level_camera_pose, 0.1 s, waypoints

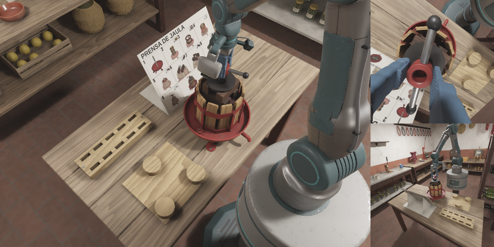R 116 701 671, 0 100 0, -43 0 -90, 41. Base. Camera 1029, 0 83 55, 100 1 0
R529675418500600500457500410041 B500500500

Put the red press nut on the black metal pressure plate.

R528676418500600500442500418031 B500501500
